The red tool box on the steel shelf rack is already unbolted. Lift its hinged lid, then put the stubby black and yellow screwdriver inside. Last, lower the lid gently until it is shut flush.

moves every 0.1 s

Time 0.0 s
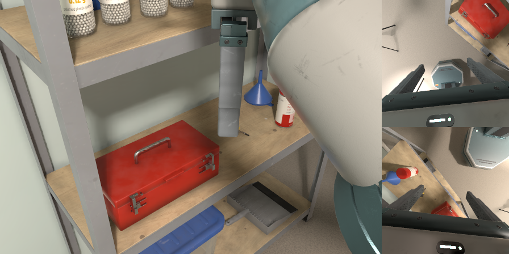C536 R577590451500600500490500401128e655526484 L510564352500600500510500599128e533534279

R501499499500500500485 L501499499
R507501500500503499500
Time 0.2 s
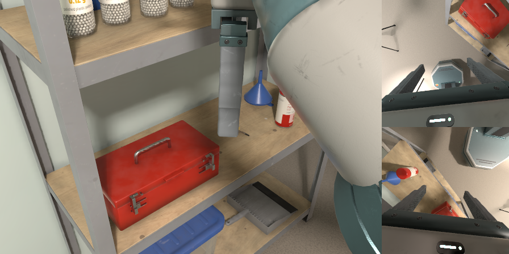C536 R577590451500600500490500401113e655526484 L510564352500600500510500599128e533534279

R517505501499509498484
R527514501498515497500
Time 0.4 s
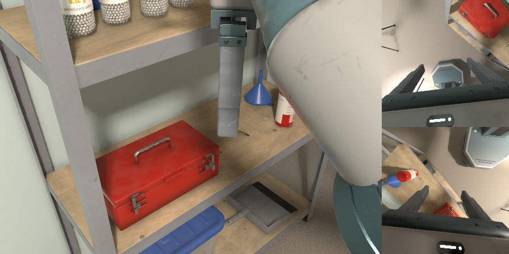C536 R580591451501600499484499401097e657527484 L510564352500600500510500599128e533534279

R534523500497519496485e523527507
R537534496496522495500e527522504
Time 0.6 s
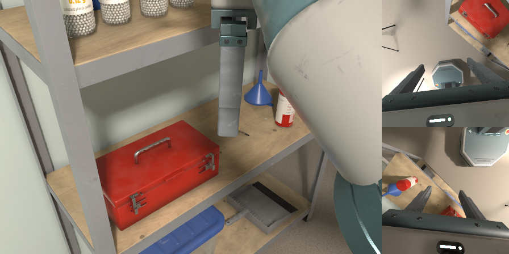C536 R585595451503600497474498404082e660532486 L510564352500600500510500599128e533534279

R536544492494523496500e531508497
R533551488492523497500
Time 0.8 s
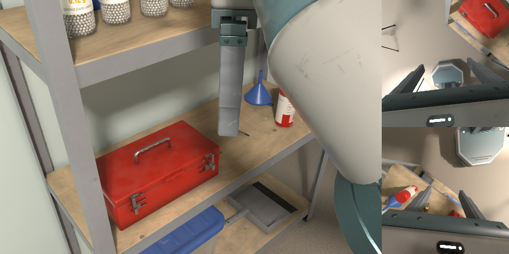C536 R591603450505600493461495408082e666534486 L510564352500600500510500599128e533534279

R529555485490522499500
R524556482488522500500
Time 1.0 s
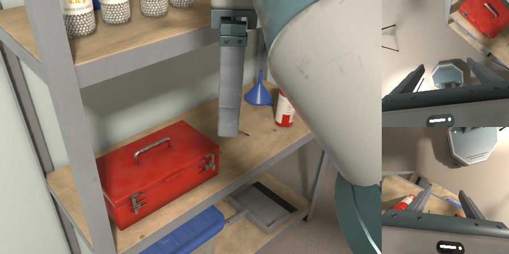C536 R595612448504599487450490414082e671533484 L510564352500600500510500599128e533534279

R518555481486521502500
R510554478485520502500
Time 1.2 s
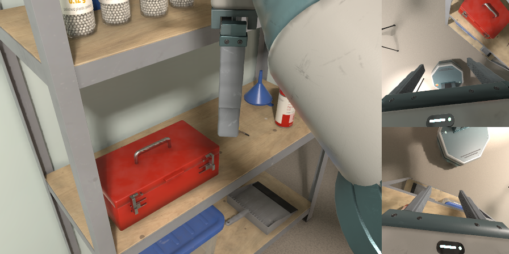C536 R598621445501598478440483422082e675533483 L510564352500600500510500599128e533534279

R501554476484519503500
R492555474483518502500
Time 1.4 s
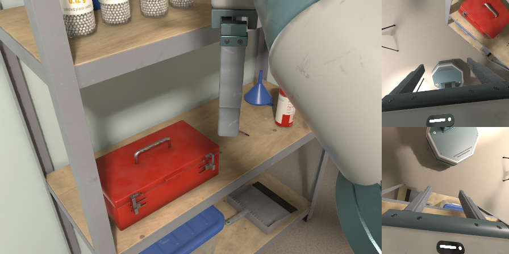C536 R598630441497595470432475431082e677534483 L510564352500600500510500599128e533534279

R484556471482517501500
R476557469482516500500
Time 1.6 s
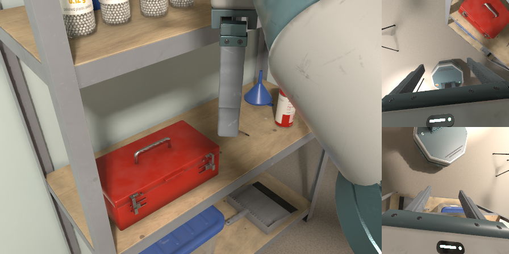C536 R595640436493591460426468440082e674538485 L510564352500600500510500599128e533534279

R470556467482515498500
R465554466483514497500
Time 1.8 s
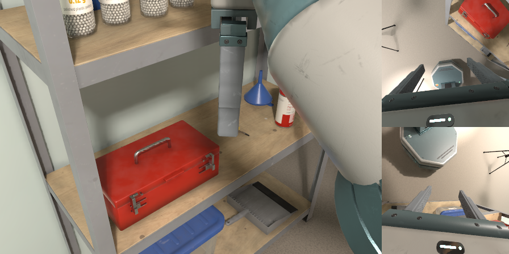C536 R590649431490587451421464451082e668546488 L510564352500600500510500599128e533534279

R462551464483513496500
R457547464484513496500
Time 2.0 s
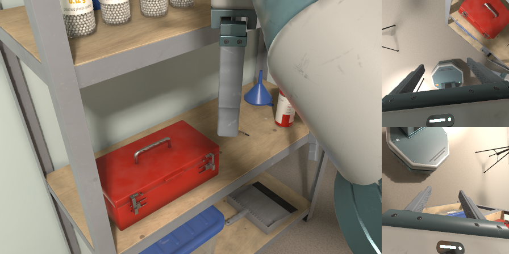C536 R583658425489582444417461460082e661557491 L510564352500600500510500599128e533534279

R452543464484514495500
R447537465484515495500
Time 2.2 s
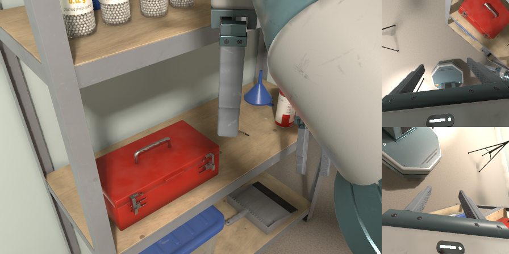C536 R575665420487577437413461470082e653568492 L510564352500600500510500599128e533534279

R442532466483516495500
R438525466484516495500
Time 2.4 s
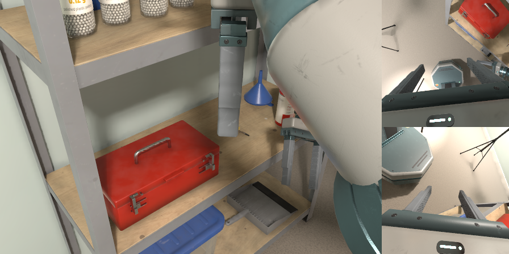C536 R566670414483571431410461482082e647578492 L510564352500600500510500599128e533534279

R435520467484516495500
R433516466484516496500
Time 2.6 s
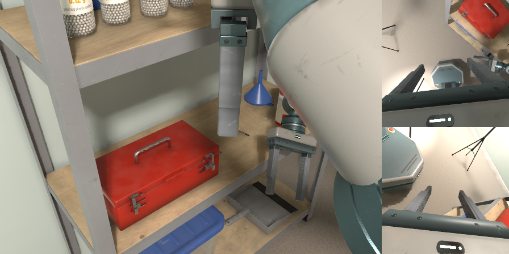C536 R555674409479565427407463494082e640589490 L510564352500600500510500599128e533534279

R433514466485517497500
R433513465485518499500
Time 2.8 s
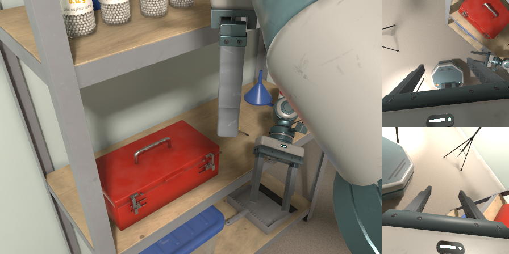C536 R544676403474558423406465506082e633598487 L510564352500600500510500599128e533534279

R433512464486519500500e465549475
R434511465486520501500e468546474
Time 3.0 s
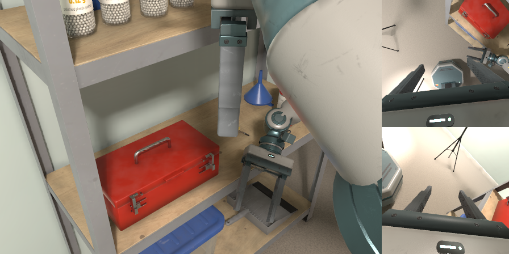C536 R533679397466552422408466518082e628606483 L510564352500600500510500599128e533534279

R435510466487521501500
R439508469488522502500
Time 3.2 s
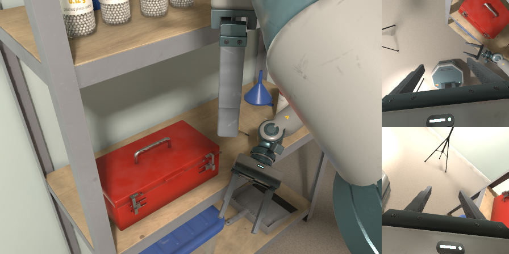C536 R522681392457546422410468531082e623613479 L510564352500600500510500599128e533534279

R444506472489523503500
R450502477490523504500
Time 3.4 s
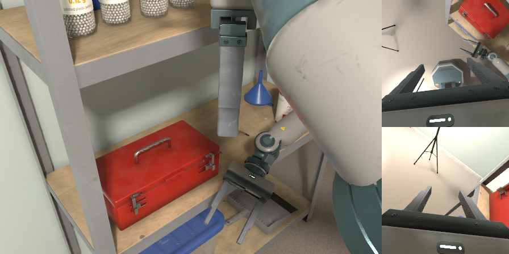C536 R513682387447540426416469544082e619620474 L510564352500600500510500599128e533534279

R454498482491524505500
R459494487491524506500
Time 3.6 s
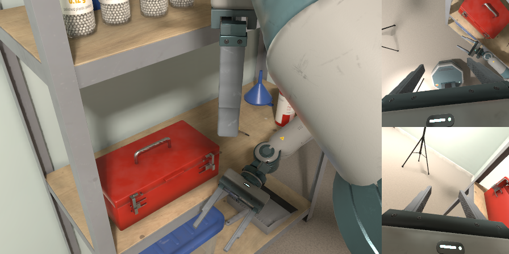C536 R505682384436535431423470556082e617625470 L510564352500600500510500599128e533534279

R464490492492524506500
R470487496493524506500
